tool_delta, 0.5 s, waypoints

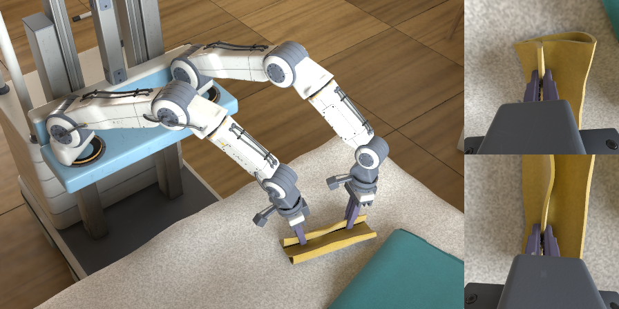R 130 1293 1055, 25 97 8, 31 0 -95, 3. L 257 1293 1104, -15 99 -5, 31 0 -95, 3. Camera 1322, -3 68 73, 100 4 0

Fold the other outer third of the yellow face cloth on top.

R507484471496500499501 L496486471496500501502
